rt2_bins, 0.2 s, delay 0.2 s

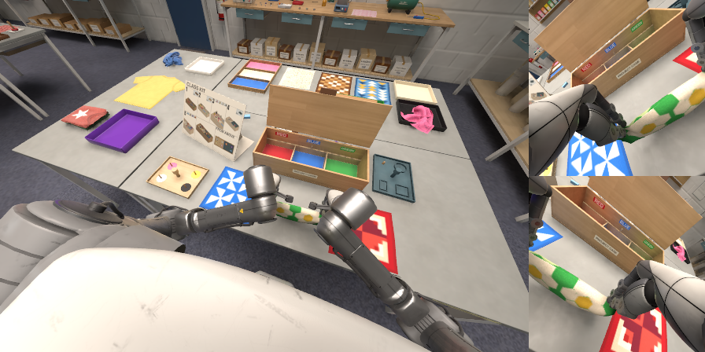R 440 -91 145, -14 -1 -99, 99 3 -14, 0, tips 19 50 132, 27 54 136, 5 51 135, -11 51 132. L 434 111 145, -14 0 -99, -99 -3 14, 0, tips 17 -41 135, 26 -55 136, 4 -54 135, -11 -52 132. Base. Head 20 54. Camera 122 25 743, 54 20 -82, 34 -94 0

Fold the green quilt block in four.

0 132 128 117 128 132 128 255 128 128 128 128 128 128 128 128 128 128 128 128 131 128 117 129 132 128 255 128 128 128 128 128 128 128 128 128 128 128 128 128 128 128 128 128
